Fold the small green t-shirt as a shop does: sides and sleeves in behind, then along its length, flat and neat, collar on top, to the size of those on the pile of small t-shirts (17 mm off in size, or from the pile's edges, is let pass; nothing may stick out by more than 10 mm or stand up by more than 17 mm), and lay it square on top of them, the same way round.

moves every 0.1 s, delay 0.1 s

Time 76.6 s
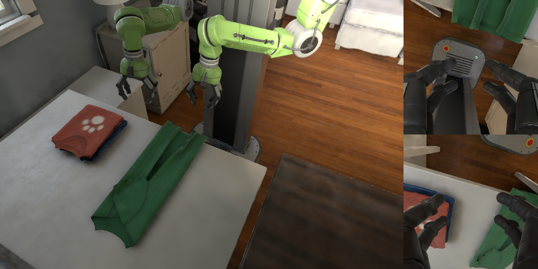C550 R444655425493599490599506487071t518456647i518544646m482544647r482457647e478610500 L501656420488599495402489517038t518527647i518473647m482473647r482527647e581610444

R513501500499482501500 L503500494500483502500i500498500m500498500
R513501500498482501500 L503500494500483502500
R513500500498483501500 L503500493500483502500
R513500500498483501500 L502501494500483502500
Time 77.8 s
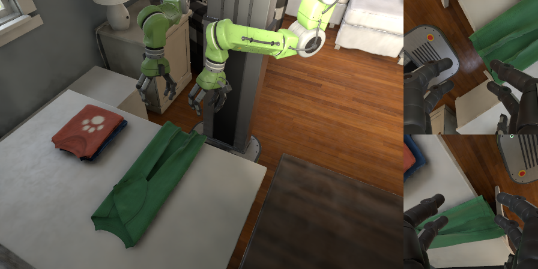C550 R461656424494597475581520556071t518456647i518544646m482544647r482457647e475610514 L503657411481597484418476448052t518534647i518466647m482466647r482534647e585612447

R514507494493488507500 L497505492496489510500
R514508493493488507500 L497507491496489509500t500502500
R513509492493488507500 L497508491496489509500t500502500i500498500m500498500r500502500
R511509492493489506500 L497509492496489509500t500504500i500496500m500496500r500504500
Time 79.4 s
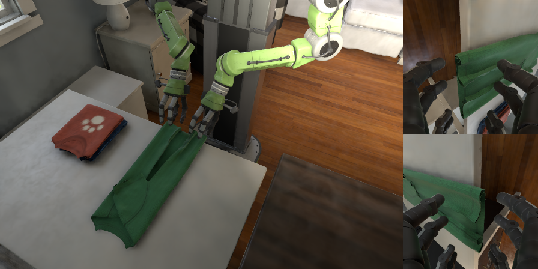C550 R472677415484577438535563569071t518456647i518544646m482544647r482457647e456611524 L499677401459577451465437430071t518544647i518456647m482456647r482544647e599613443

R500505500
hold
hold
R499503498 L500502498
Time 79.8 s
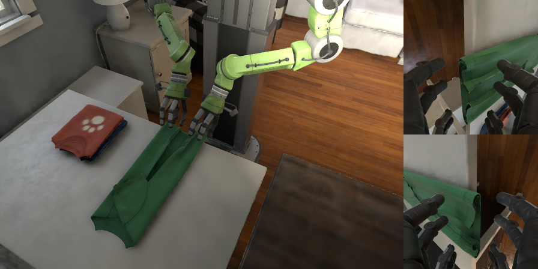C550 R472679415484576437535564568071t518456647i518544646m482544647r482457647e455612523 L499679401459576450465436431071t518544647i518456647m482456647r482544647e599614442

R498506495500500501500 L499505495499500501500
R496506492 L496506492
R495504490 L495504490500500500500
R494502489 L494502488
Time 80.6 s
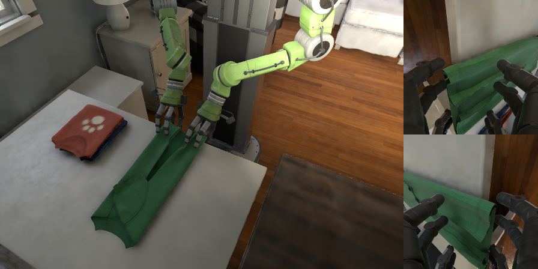C550 R469682408483576437534564568071t518456647i518544646m482544647r482457647e462614520 L495682394459576449466436432071t518544647i518456647m482456647r482544647e593616447

R501500501t500510499i500485499m500485499r500515499 L501500501t500490499i500514499m500514499r500485499
R502500504t500504500i500496500m500497500r500504500 L503500504t500496500i500504500m500504500r500496500
R502499504t500506500i500495500m500495500r500505500 L503499504t500494500i500506500m500506500r500495500
R502499504t500505500i500496500m500495500r500505500 L502499504t500495500i500505500m500505500r500496500
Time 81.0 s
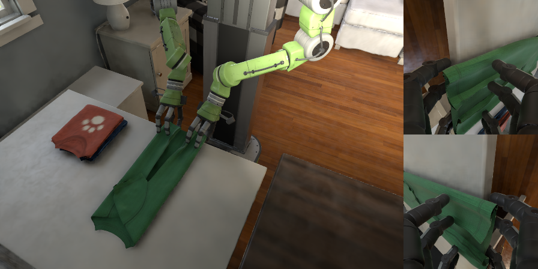C550 R469682408483576437534564568055t518464646i518534646m482535646r482466646e462615520 L496682394459576449465436432056t518537646i518465646m482465646r482535646e593616448

R502499504t500507500i500492500m500492500r500508500 L502499504t500493500i500508500m500508500r500492500
R502499504t500507500i500494500m500495500r500505500 L502499504t500490500i500505500m500505500r500490500
R502499504t500506500i500494500m500494500r500506500 L502499504t500494500i500506500m500506500r500494500
R502499504t500505500m500495500r500505500 L501499504t500495500i500505500m500505500r500495500
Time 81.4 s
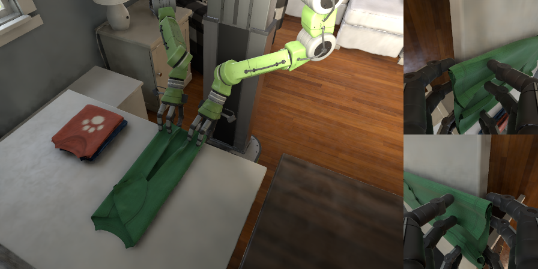C550 R470681410483576437534564568041t518471647i518528646m482529647r482472646e461614521 L496681396459576449465435432041t518528647i518471647m482471647r482527646e594616447

R502499503t500507500i500494500m500493500r500507500 L501499503t500495500i500507500m500507500r500496500
R502499503t500505500i500490500 L502499503i500506500r500496500
R501499503t500506500i500489500m500493500r500507500 L502499503t500493500i500507500m500507500r500493500
R501499503t500505500i500491500 L502500503r500490500
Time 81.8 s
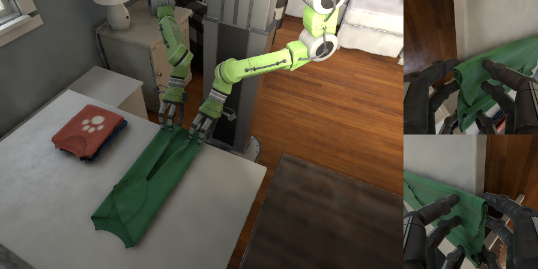C550 R470681411483576437534565568027t518478646i518521646m482522647r482478646e459613521 L497681398459576449466436432028t518522647i518478647m482478647r482523646e596615445

R502500503t500507500i500496500m500493500r500507500 L501500503t500493500i500507500m500507500r500494500
Ri500496500 L501500503r500495500
R501500502t500505500i500496500m500495500r500505500 L501500502t500495500i500505500m500505500r500495500
Rt500505500m500495500r500505500 Lt500495500i500505500m500505500
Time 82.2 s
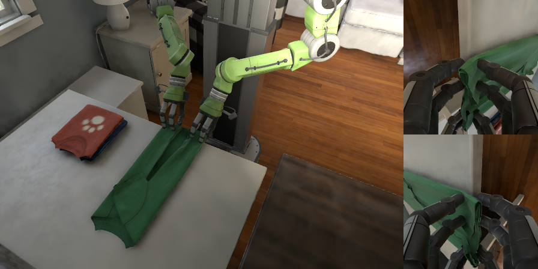C550 R471681412483576437534564568013t518485647i518514646m482516647r482485647e458613522 L497681399459576449465435432014t518515647i518485647m482484647r482515646e597615444

Rt500504498i500495498m500494498r500505498 Lt500496499i500506498m500506498r500495498
Rt500513495i500482492m500481492r500519492 Lt500487494i500519491m500519491r500482491
Rt500521489i500471483m500470483r500529483 Lt500479489i500530483m500531483r500470483
Rt500522489i500470482m500470482r500531482 Lt500477488i500530482m500531481r500469482
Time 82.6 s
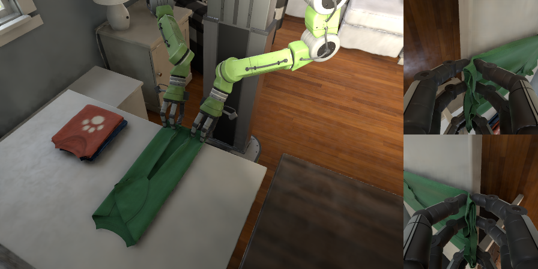C550 R471681412483576437534564568001t518491645i518508644m482509645r482491645e458613522 L498681399459576449466435432001t518510645i518492644m482491645r482509644e597615444

Rt500521488r500530482
hold
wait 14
R500497500501500499500 L501498501502500499500
R500494501502500498500 L501495501503500499500
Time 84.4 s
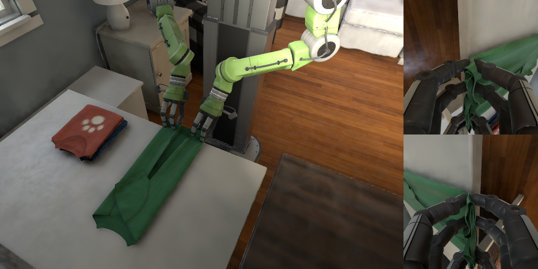C550 R471681412483576437534564568000t518491645i518507644m482508645r482492645e458613522 L498680399459576449465435432000t518509645i518493644m482491645r482508644e597615444

R501491501503500498500 L500492501504500499500
R501490501504500498500 L500490501504500498500
R501489500504500498500 L501490501504500497500
R500489500504500498500 L501490501504500498500
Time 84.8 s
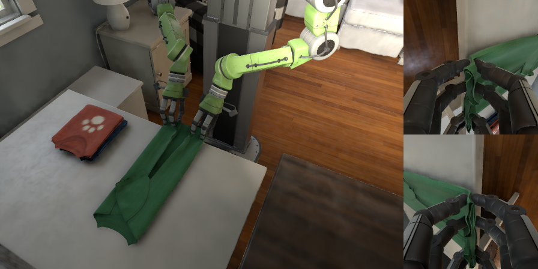C550 R471677413485579441536560571000t518491645i518507644m482508645r482492645e459612523 L498677399461579454464440428000t518509645i518493644m482491645r482508644e596614446

R500489501505500497500 L501488501504500498500
R501487501505500497500 L500487501505500497500
R501486501505500497500 L500487501505500497500
R500486501505500497500 L500486501505500497500
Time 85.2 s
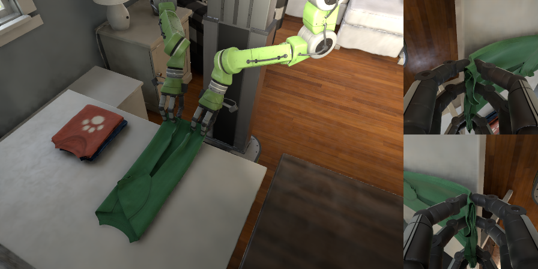C550 R472672414488584446538554575000t518491645i518507644m482509645r482492645e462612522 L498672400463583459462446425000t518509645i518492644m482491645r482508644e595614448

R500485500505500497500 L500485501506501497500
R501485501506500497500 L501485501506500497500
R501484501506500497500 L501484501506500497500
R501483500506500497500 L500483501506500497500
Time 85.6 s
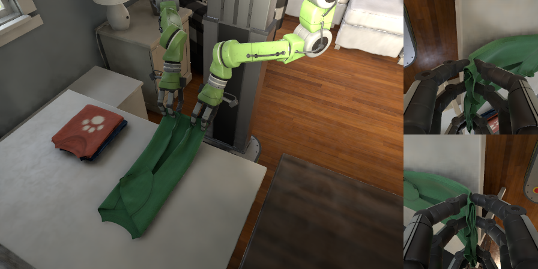C550 R472666414492588453540546579000t518492645i518507644m482509645r482492644e465611520 L499666401467588466460454421000t518508645i518492644m482491645r482508644e592614450

R500482500507500497500 L500483500506500497500
R500482500507500497500e507503486 L500482500506500496500m500531481
R500482501507500497500e506504485 L500481500507500496500
R500481501507500497500 L500481501507500496500
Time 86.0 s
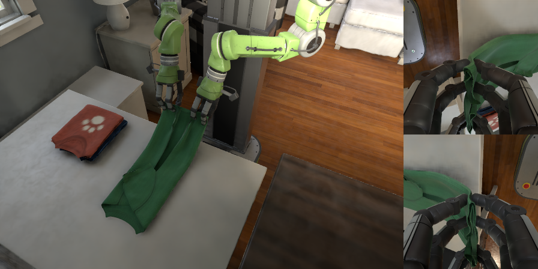C550 R472658415496592461542537583000t518492645i518508644m482509645r482492644e468612516 L499659401471592474458463417000t518508645i518492644m482491645r482508644e586614450

R500480500507500497500 L500481500507500496500e481504496
R500480499507500496500e503501488 L501480500507500496500e479503494
R500479499508500496500 L500478499507500496500
R500478499508500497500 L499477499507500496500
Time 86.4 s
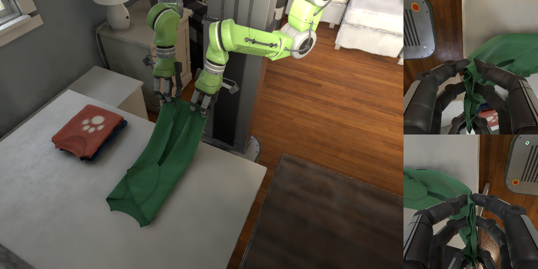C550 R472650415501595470544527586000t518492645i518508645m482509645r482492644e470612509 L499650402475595483456474414000t518508645i518492645m482490645r482507644e579615449

R499476499507500497500 L499476499507500496500
R499473499507500497500 L499473499506500496500
R499472498507500497500 L499473498506500496500
R499474498506500497500 L499474498507500496500
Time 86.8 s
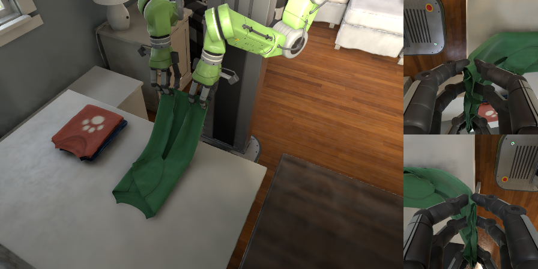C550 R472639415506598480545516588000t518492644i518507645m482509645r482493644e471609499 L499640401480598492455484412000t518508645i518492645m482490645r482507644e570612445

R499478498506500497500 L499478498507500497500
R499482497507500497500m500469481 L499482498506500497500
R498489495506500497500 L498489496505500497500
R497495494505500497500 L497495493505500497500
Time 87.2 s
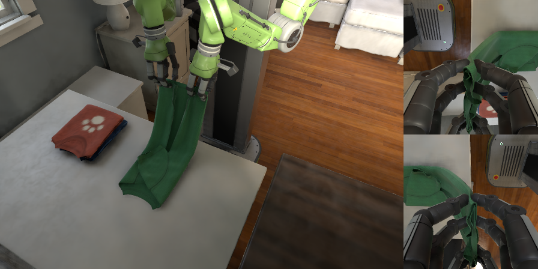C550 R472631414510599489545506589000t518492644i518507645m482509645r482493644e471602491 L498631400485599501454494411000t518508645i518492645m482490645r482507644e563604441

R494499488504500498500 L494499488504500498500i500530481
R491500483503500499500 L491500482503500499500
R489501479503500499500 L489501479503500499500
R489501479503500498500 L489501479503500498500
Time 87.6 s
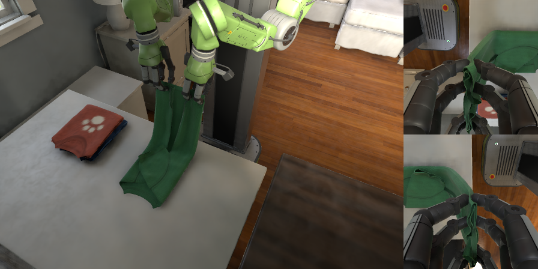C550 R469631408513599495545499589000t518492644i518507645m482509645r482493644e471598483 L495631395488599507454501411000t518508645i518492645m482490646r482507644e557600437

R489502481 L491502481502500499500m500532480
R491503484501500499500 L492503484501500499500
R493504486 L493504486501499499500
R494505487501501500500 L494505487501500500500
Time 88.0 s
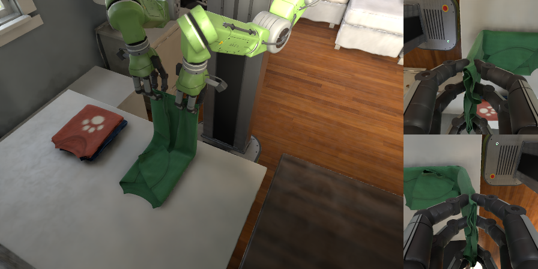C550 R464632400515599498545495589000t518492644i518507645m482509645r482493644e469596474 L491632387490599511454505411000t518508645i518492645m482490646r482507644e550598430

R494508488501501500500 L494507488501500500500
R494509489501500499500 L494509488501500500500
R494510489501500499500 L494510489501500500500
R494510490501500500500 L495510490501500499500
